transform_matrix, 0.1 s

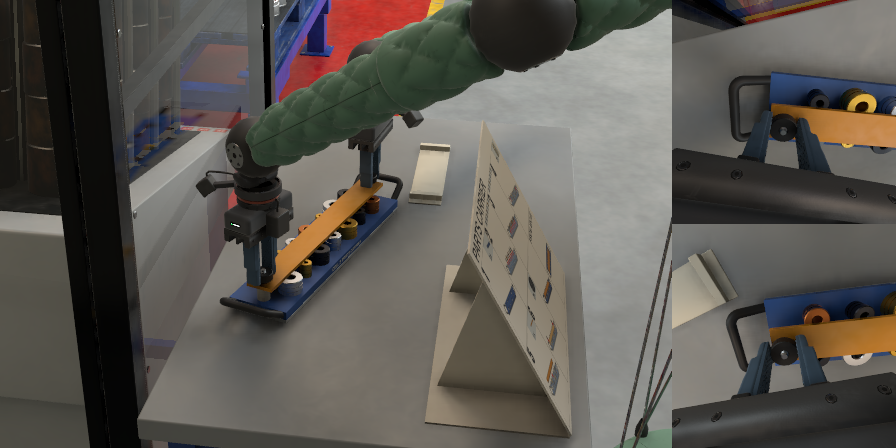R 715 -1 68, 0 -1 -100, 23 97 -1, 28. L 847 356 69, -1 -1 -100, -45 -90 1, 28. Base. Camera 564 1797 939, 10 -87 -47, -99 -12 1
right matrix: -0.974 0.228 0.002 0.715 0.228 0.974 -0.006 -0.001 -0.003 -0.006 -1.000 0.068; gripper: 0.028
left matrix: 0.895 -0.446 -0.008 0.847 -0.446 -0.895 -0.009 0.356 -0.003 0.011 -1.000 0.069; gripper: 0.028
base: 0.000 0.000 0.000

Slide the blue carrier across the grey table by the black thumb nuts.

right matrix: -0.957 0.290 0.000 0.692 0.290 0.957 0.001 0.022 0.001 0.001 -1.000 0.072; gripper: 0.016
left matrix: 0.863 -0.505 -0.003 0.851 -0.505 -0.863 0.000 0.368 -0.003 0.001 -1.000 0.072; gripper: 0.016
